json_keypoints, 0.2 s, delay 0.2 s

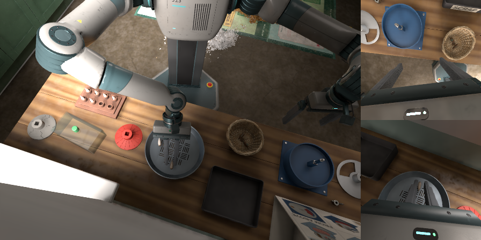R 668 -49 51, 61 -1 -79, -1 -100 0, 21. L 521 433 158, 0 0 -100, 0 -100 0, 128. Base. Camera 847 -25 851, -40 1 -91, -4 100 2
{"right": {"points": [594.1, -48.0, 145.6, 667.9, -28.1, 50.8, 667.3, -69.5, 50.7]}, "left": {"points": [520.9, 433.2, 278.3, 520.6, 359.0, 158.4, 520.6, 507.0, 158.1]}, "base": [0.0, 0.0, 0.000]}

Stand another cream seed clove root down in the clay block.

{"right": {"points": [594.9, -45.8, 125.7, 668.7, -25.9, 30.9, 668.1, -67.3, 30.8]}, "left": {"points": [520.8, 433.0, 278.3, 520.7, 358.9, 158.3, 520.7, 506.9, 158.2]}, "base": [0.0, 0.1, 0.000]}
